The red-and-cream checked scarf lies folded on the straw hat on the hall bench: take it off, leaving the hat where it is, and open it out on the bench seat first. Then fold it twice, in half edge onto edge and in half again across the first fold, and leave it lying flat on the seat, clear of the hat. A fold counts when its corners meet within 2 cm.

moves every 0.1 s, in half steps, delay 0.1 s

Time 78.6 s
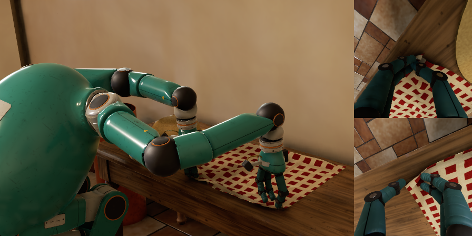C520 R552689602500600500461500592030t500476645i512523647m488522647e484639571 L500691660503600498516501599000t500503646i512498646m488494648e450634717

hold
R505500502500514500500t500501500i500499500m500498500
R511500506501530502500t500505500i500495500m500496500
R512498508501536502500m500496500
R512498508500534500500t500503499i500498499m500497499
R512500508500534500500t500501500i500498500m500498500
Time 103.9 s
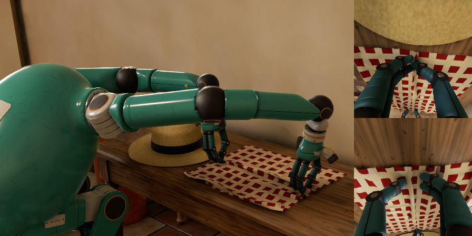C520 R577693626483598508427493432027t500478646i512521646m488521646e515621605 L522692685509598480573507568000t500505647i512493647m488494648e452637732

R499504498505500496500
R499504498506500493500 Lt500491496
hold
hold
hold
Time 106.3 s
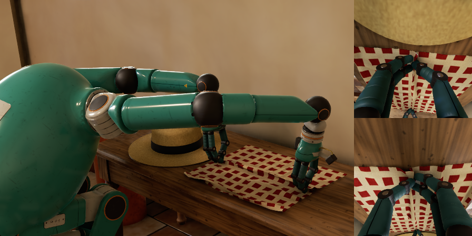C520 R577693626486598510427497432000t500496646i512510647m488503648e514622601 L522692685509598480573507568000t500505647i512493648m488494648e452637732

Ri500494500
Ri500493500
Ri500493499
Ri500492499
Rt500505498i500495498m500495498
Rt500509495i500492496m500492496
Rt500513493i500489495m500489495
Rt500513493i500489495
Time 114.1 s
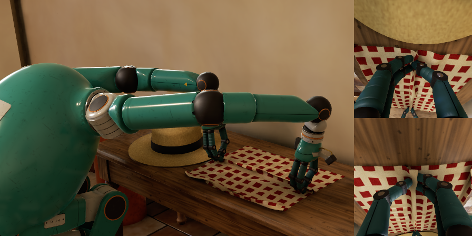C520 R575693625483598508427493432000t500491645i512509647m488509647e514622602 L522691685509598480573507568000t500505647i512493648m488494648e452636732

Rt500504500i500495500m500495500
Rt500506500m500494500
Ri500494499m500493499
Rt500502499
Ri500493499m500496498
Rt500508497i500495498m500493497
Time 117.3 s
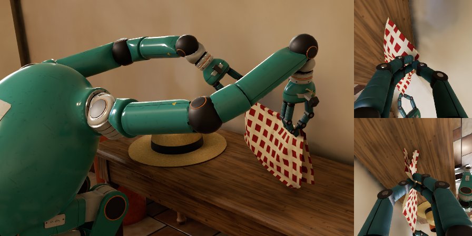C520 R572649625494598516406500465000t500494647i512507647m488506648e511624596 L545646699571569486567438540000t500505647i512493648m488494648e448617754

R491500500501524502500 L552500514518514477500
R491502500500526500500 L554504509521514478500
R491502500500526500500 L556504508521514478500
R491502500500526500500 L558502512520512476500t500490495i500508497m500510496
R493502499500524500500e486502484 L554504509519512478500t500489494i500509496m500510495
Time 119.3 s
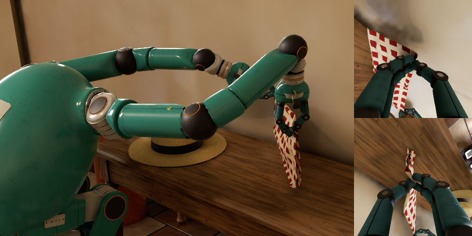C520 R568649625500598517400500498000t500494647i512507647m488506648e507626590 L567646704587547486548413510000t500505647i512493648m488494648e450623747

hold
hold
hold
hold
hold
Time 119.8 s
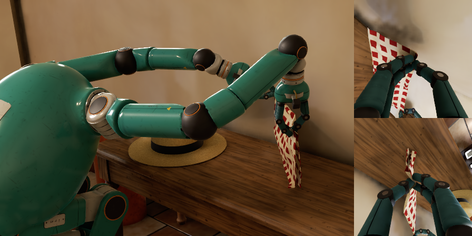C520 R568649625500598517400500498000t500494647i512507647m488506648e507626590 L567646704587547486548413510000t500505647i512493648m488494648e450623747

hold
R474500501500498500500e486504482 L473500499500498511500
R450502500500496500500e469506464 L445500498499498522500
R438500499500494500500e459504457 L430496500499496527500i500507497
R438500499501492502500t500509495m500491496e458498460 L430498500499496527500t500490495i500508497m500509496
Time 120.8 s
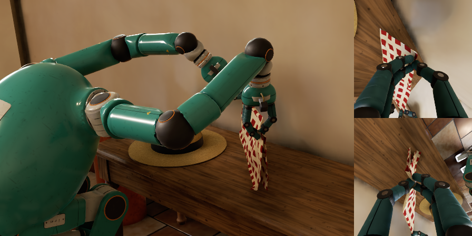C520 R545649625499599517400500492000t500494647i512506647m488505648e492625577 L540646704567573489574434513000t500505647i512493647m488494648e446615758

R445500500e456484474 L440498498504500524500
R447500499e457482477 L441498500504500524500
R452500500e455480478 L445500500503500523500
R456500500e457476482 L453500499503500521500t500487494i500510496m500511495
R462498499e461474487 L461498500501500517500t500488494i500509496m500510495
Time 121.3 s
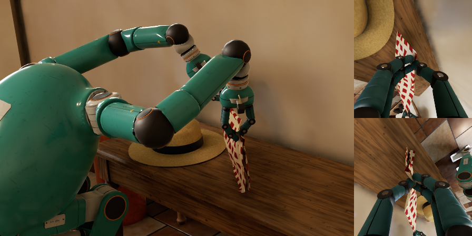C520 R531650625498598517400500492000t500494647i512507647m488505648e481621570 L525646704550586491586451511000t500505647i512493647m488494648e444610760

R467500499e465476489 L463500501502500514500t500492496i500506497m500508496
R471500500e472486491 L468500501502500514500
R480500500 L480500500m500508497
hold
R500500500
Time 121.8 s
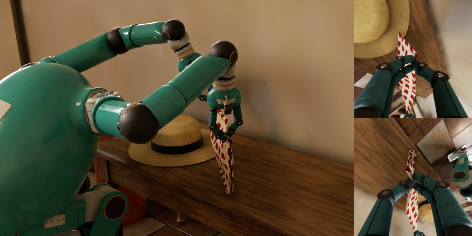C520 R524649625498598517400500492000t500494647i512507647m488505648e472616567 L517646703540591492591461511000t500505647i512493647m488494648e444608761

hold
hold
hold
hold
hold
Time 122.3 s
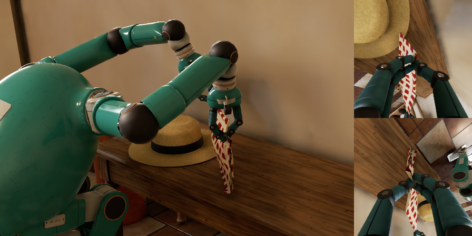C520 R524649625498598517400499492000t500494647i512507647m488505648e472616567 L517646704540591492591461511000t500505647i512493647m488494648e444608761

hold
hold
hold
hold
hold
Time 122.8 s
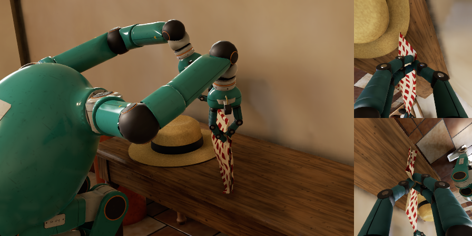C520 R524649625498598517400499492000t500494647i512507647m488505648e472616567 L517646704540591492591461511000t500505647i512493647m488494648e444608761

hold
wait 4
R509526500499498503500 L509526500502500505500
R521552502499498507500 L521554502503500507500
R534562502500500509500 L534564502i500506498
R541554504500500509500 L542558506501500497500
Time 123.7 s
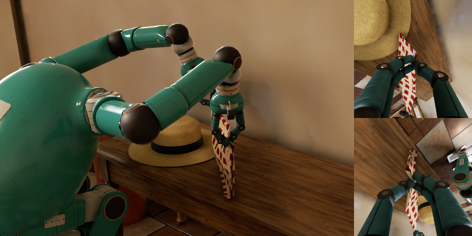C520 R526655625495598517400497491000t500494647i512507647m488505648e474617568 L519651704537593493593463510000t500505647i512493647m488494648e445611759

R547552503499500512500t500509495i500493497m500491496 L550554504499500494500
R553550505499500512500t500508497i500494498m500492497 L554554504499500492500
R551548506499500512500t500509496m500492496 L554552504499500492500t500491496i500507497
R551548506499500512500 L553550505500500491500t500490495m500509496
R548548505499500512500 L550552504500500489500t500491496m500508496
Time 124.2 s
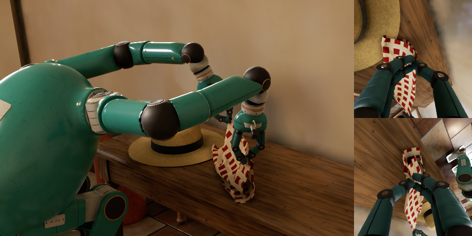C520 R538669626484597516401486491000t500494647i512507647m488505648e486617574 L532666705541591492591460510000t500505647i512493647m488494648e449621753

R545546504499500512500t500510495i500493497m500491496 L549550502500500485500t500490495m500509496
R545544504498500510500t500511495i500492497m500490496 L547548503499500483500t500488495i500508497m500510496
R544542505498500510500t500508497i500494498m500492497 L545546504499500483500t500487494i500509496m500511495
R544544505499500512500t500509496 L545548504497500484500i500510496m500512495
R544544505499500512500 L545548504497500484500i500509496m500511495
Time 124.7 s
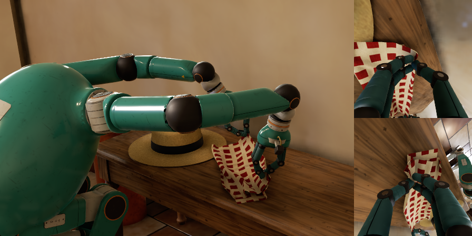C520 R550681627473595515404474491000t500494647i512506647m488505648e500618585 L545680706552585492585449511000t500505647i512493647m488494648e451630747

R544540505498500510500t500508496 L545542504497500479500t500487494i500510496m500512495
R541534504499500507500 L543534503498500475500t500486493i500511495
R528520503500500504500 L526520504499500483500
L509506500
L502500499499500498500t500489495i500508497m500510496
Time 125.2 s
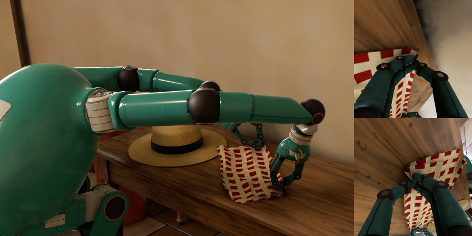C520 R561691628465592514407466491000t500494647i512506647m488505648e512620599 L556690707565575491576436512000t500505647i512493647m488494648e451639743

L499500498t500492497i500506498m500508497
R500500500
Lt500491496
hold
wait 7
R509498500500498491500
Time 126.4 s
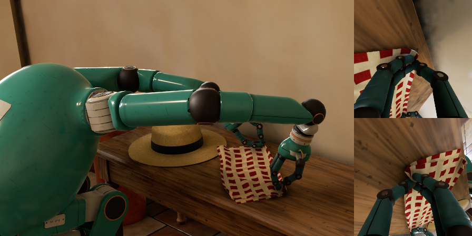C520 R561691628465593514406466491000t500494647i512506647m488505648e512620599 L557690707566575490575435512000t500505647i512493648m488494648e451639744

R517494503502496484500
R521492504503494481500
R521494502503494481500
R521494502503494481500
R521494502502496484500
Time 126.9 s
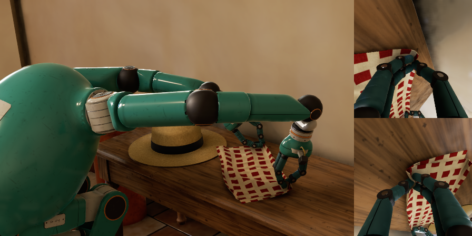C520 R565690628476596515403478487000t500494647i512506647m488505648e510619596 L557690707566575490575435512000t500505647i512493648m488494648e451639744

R512496503500498489500
hold
hold
hold
hold
R502504499500500509500
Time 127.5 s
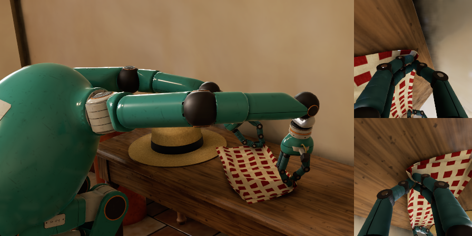C520 R568689629484598514402486485000t500494647i512506647m488505648e509619594 L557690707566575490575435512000t500505647i512493648m488494648e451639744

R502508499498498521500
R503510501498498525500
R503508501496500521500
R501506502497500512500
hold
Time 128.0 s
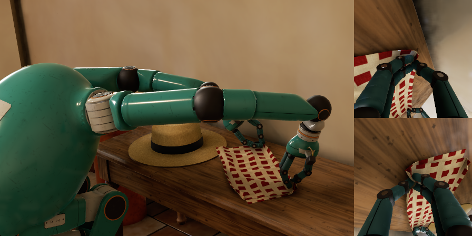C520 R568690629469594513405471485000t500494647i512506647m488505648e515620605 L557690707566575490575435512000t500505647i512493648m488494648e451639744

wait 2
Ri500495498m500493497
Rt500501498i500501499m500500498
Rt500489499i500512499m500512499
Rt500482499i500518499m500520499
Rt500480500i500518500
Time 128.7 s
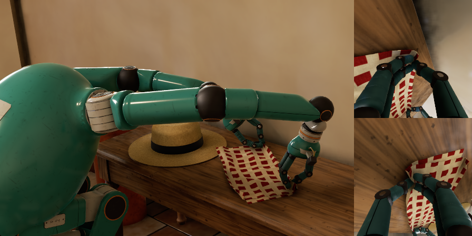C520 R568691629467594512406469485005t500489646i512511646m488510647e516620606 L557690707566575490575435512000t500505647i512493648m488494648e451639744

Rt500487500m500513500
Rt500494500m500506500
Ri500502500
hold
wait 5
R504480498
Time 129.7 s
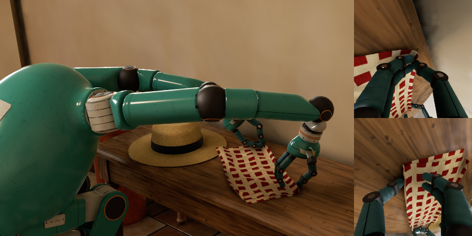C520 R568691629467594512406469485037t500473646i512526647m488526647e516620606 L557690707566575490575435512000t500505647i512493648m488494648e451639744

R506460499
R503456501
R493462503
R471472504495506498500
R450480507489510496500
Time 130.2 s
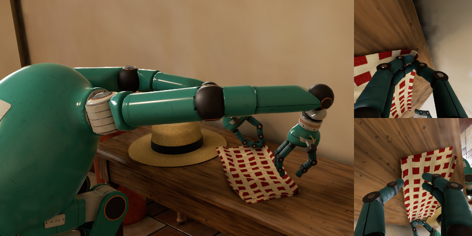C520 R566681629468594511406470487037t500473646i512526647m488526647e513619602 L557690707566575490575435512000t500505647i512493648m488494648e451639744

R435486507486512493500e455494433
R429492507486514493500e455496439
R424494507486514493500e456498445
R430494509489512494500
R457496506493508499500
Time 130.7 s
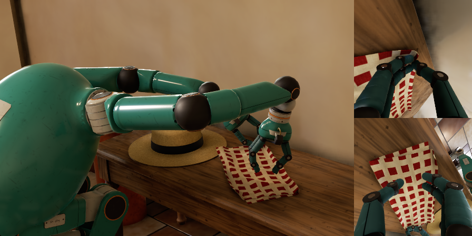C520 R549679631476597503403476501037t500473646i512526647m488526647e504619588 L557690707566575490575435512000t500505647i512493648m488494648e451639744

R486498502
R498500501
hold
hold
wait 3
R497522499500506500500
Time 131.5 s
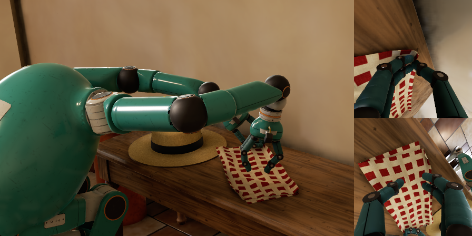C520 R546678631475597502403475503037t500473646i512526647m488526647e501619585 L557690707566575490575435512000t500505647i512493648m488494648e451639744

R495544498498512501500
R495554498498516501500
R494548501499514498500
R496530500499508498500
R499510498500504500500
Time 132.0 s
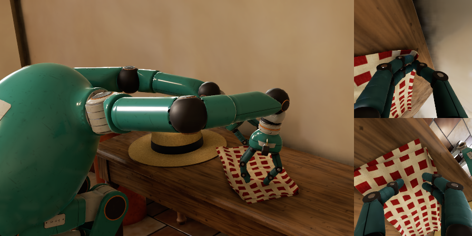C520 R545688631476597503404475513037t500473646i512526647m488526647e501619585 L557690707566575490575435512000t500505647i512493648m488494648e451639744

hold
hold
R500500500
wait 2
R500502500
R500504500
R500506500
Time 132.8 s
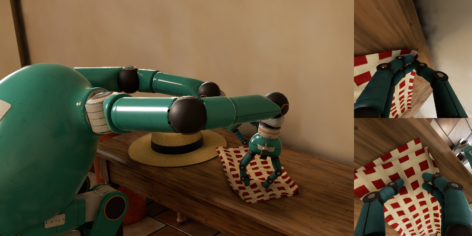C520 R544690631476597504404475515037t500473646i512526647m488526647e500619585 L557690707566575490575435512000t500505647i512493648m488494648e451639744

R500506500
R500504500
R500504500
R500506500
R500506500
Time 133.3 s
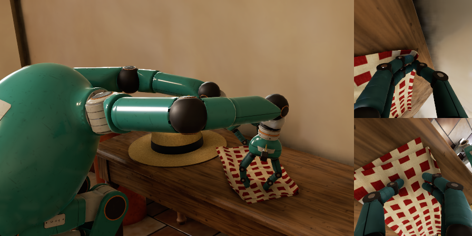C520 R544691631476597504404475515037t500473646i512526647m488526647e501619585 L557690707566575490575435512000t500505647i512493648m488494648e451639744

R500500500
hold
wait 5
R505500498
R511500495
R515500494
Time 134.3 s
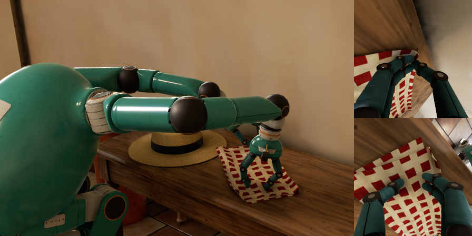C520 R546691631476597504404475515036t500473646i512526647m488526647e501620585 L557690707566575490575435512000t500505647i512493648m488494648e451639744

R515500495t500499500
R515500495
R513500494
hold
hold
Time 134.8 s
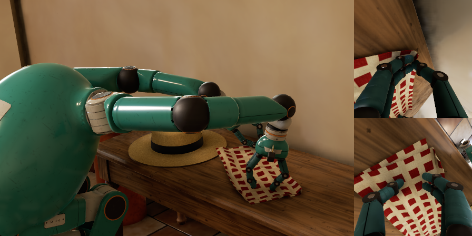C520 R549691629476597504404475515037t500473646i512526647m488526647e502620587 L557690707566575490575435512000t500505647i512493648m488494648e451639744

hold
R500490500500492496500t500505500i500495500m500494500
R500480500502486490500
R497476499501482488500t500505500i500495500m500494500
R497478497502480490500t500505500i500495500m500494500
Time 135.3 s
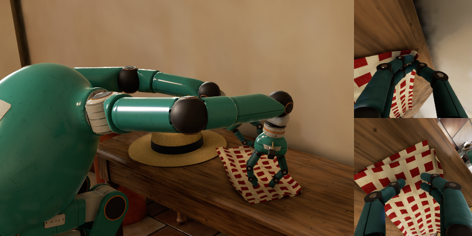C520 R549688629480598503402480508029t500477646i512522647m488522647e501620585 L557690707566575490575435512000t500505647i512493648m488494648e451639744

R493484494501474493500t500501500i500499500m500499500
R488492492502468495500t500504499i500497499m500496499
R485496491502464495500t500503500i500497500m500498500
R484498489502462495500t500504499i500497499m500496499
R484500489502462495500t500507498i500495499m500494498
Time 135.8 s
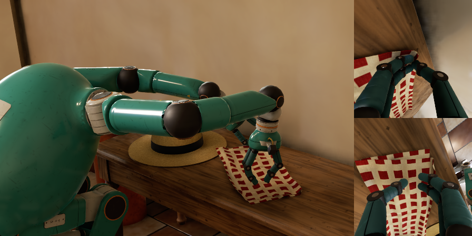C520 R546685627486599500403486480019t500481645i512518646m488517647e497621581 L557690707566575490575435512000t500505647i512493648m488494648e451639744

R484500489502464495500t500500501i500499500m500501500
R484498489504464494500t500498501e480496485
R484498489502464495500m500503501e477498482
R484500488502464495500e480504485
R484500489502462495500
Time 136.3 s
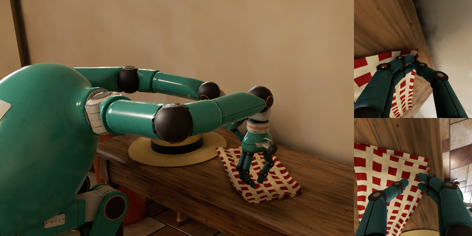C520 R542685624492600498415492448018t500482645i512516646m488517646e492621577 L557690707566575490575435512000t500505647i512493648m488494648e451639744

R486500489502462495500
R486498489502464495500
R484500488502464495500
R484500488502464495500
R484500489502462495500
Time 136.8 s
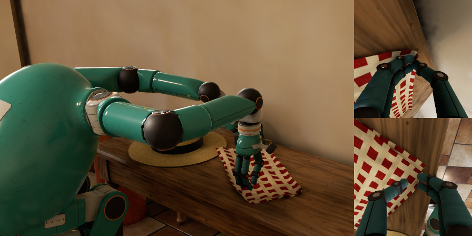C520 R538685621497600499438497422018t500482645i512516646m488517646e486623572 L557690707566575490575435512000t500505647i512493648m488494648e451639744

R484498489502466495500
R490498493503480497500
R497500497502492499500
hold
R500500500
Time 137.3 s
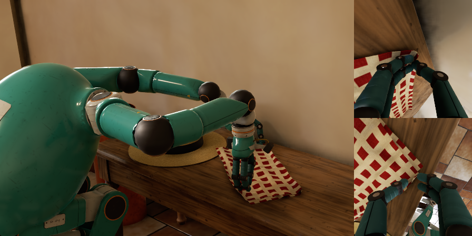C520 R536685620501600500455501411018t500482645i512516646m488517646e480625569 L557690707566575490575435512000t500505647i512493648m488494648e451639744

hold
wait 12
R504520498
R507538497499502503500
R505536498
R502522499
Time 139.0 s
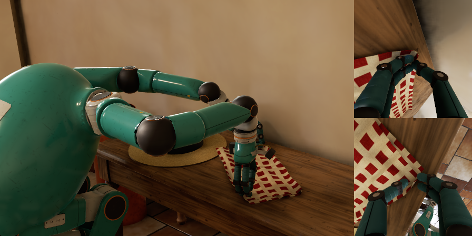C520 R537690619499600500454499411018t500482645i512516646m488517646e481625570 L557690707566575490575435512000t500505647i512493648m488494648e451639744

R500510500
hold
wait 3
Rt500504500i500497500m500496500
Rt500505500i500496500m500495500
R500502500t500505500
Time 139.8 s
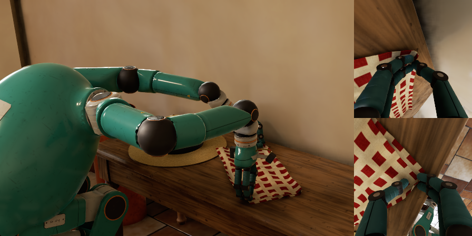C520 R537692619499600500454500411015t500483646i512515646m488515647e482625570 L557690707566575490575435512000t500505647i512493648m488494648e451639744

Rt500505500i500496500m500495500
Rt500505500i500496500m500495500
Rt500505500i500496500m500495500
Rt500505500i500496500m500495500
Rt500505500i500496500m500495500
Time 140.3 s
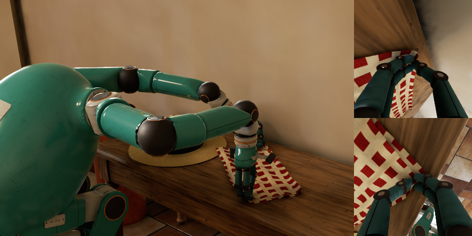C520 R537692619499600500454500411001t500491646i512509646m488508647e482626570 L557690707566575490575435512000t500505647i512493648m488494648e451639744

Rt500505500i500496500m500495500
Rt500505500i500496500m500494500
Rt500505499i500496500m500494499
Rt500505499i500495500
Rt500503499i500497500m500495498
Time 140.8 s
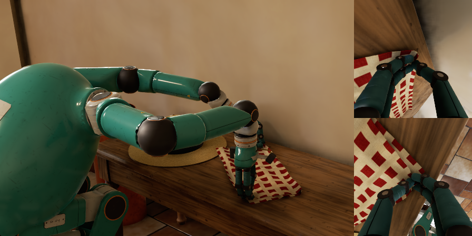C520 R537692619499600500454500411000t500495647i512504647m488506649e482626570 L557690707566575490575435512000t500505647i512493648m488494648e451639744

Rt500507497i500498499m500493497
Rt500510495i500495497m500489496
Rt500512494i500493496m500488495
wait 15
R507488497
R517478495
R523478492
R526484489e510488507
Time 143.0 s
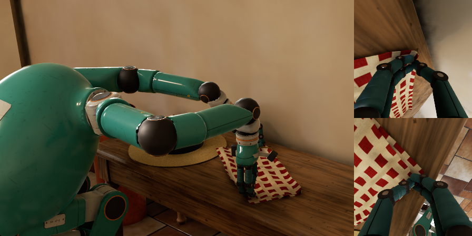C520 R539689618499600500454500411000t500495646i512503646m488505648e483625570 L557690707566575490575435512000t500505647i512493648m488494648e451639744

R527492488e512494508
R526502489e512496508
R516516493e509502505
R507524497e503502501
R502518499
